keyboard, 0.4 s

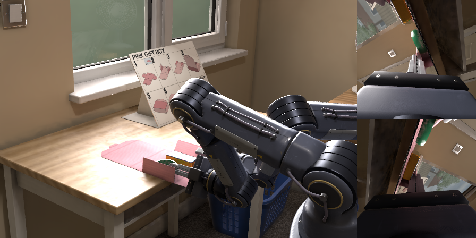R 84 568 1344, -81 0 59, -29 -87 -40, 1. L 2 571 1235, -81 0 59, -30 86 -41, 1. Base. Camera 609, 1 32 95, 100 -3 0

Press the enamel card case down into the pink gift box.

R> r4 s1 k9 j7 x1 L> r4 i9 l6 z15
